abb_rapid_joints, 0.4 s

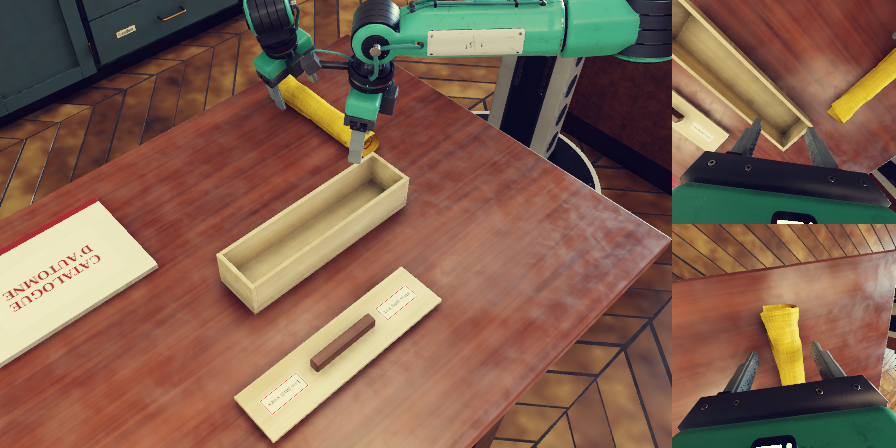R joints 102 53 -110 104 -73 86 -31, 523 -292 42, -26 5 -96, -94 20 27, 76. L joints 107 7 -105 70 109 -80 -8, 671 -44 149, 5 -6 -100, -93 -38 -2, 64. Torso joints 456. Camera 1382 396 922, -53 -36 -76, -57 82 1
T_ROB_R: MoveAbsJ [101.9,53.5,-110.3,103.9,-72.6,85.8,-31.1], vmax, fine, tool0;
T_ROB_R: g_MoveTo 75.6;
T_ROB_L: MoveAbsJ [106.9,6.8,-104.6,69.6,109.2,-80.0,-8.2], vmax, fine, tool0;
T_ROB_L: g_MoveTo 63.5;
Set_torso [456.2];

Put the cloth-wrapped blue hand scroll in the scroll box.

T_ROB_R: MoveAbsJ [103.3,54.8,-110.7,112.0,-82.7,79.6,-23.3], vmax, fine, tool0;
T_ROB_L: MoveAbsJ [108.4,9.5,-107.9,69.1,105.7,-74.4,-1.1], vmax, fine, tool0;
